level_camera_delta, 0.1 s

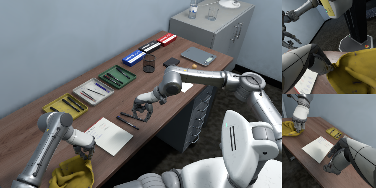R 21 803 760, -9 98 -19, -92 0 40, 17, tips 15 27 135, 16 74 136, 7 47 80, -11 43 72. L -207 871 589, 1 100 0, -100 0 -6, 0, tips 17 -43 135, 18 -59 136, 7 -49 68, -11 -47 60. Camera 935, 2 65 76, 100 -3 0

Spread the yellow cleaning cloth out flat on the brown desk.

R500500500500500500501t500500500i500500500m500500500r500500500 L510502505500483500500t506457475i510545472m500500500r500500500
